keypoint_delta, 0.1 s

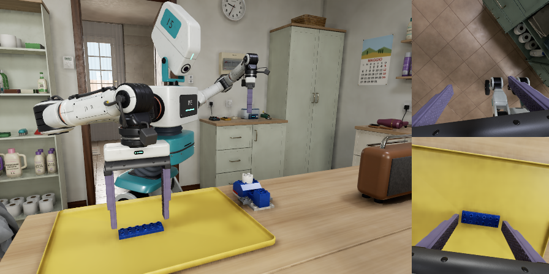R -142 275 513, 1 100 0, -93 1 -37, 100. L 232 98 1343, 0 100 -1, -17 -1 -99, 128. Base. Camera 315, 0 18 98, 100 -1 0

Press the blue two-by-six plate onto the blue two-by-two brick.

R499505501500499500501499499 L500500500 B500500500
